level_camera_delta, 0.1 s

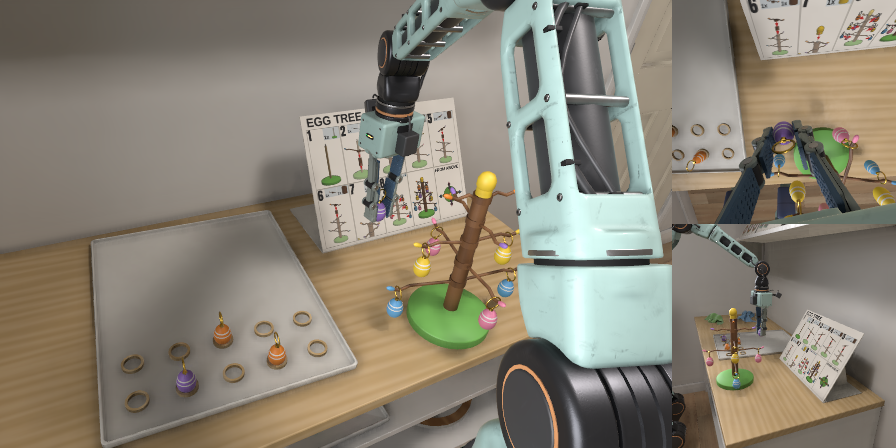R 117 476 752, -1 100 -1, 80 1 60, 27. Base. Camera 1424, 4 57 82, 100 -7 0

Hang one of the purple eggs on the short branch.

R550489509500518499489 B500500500
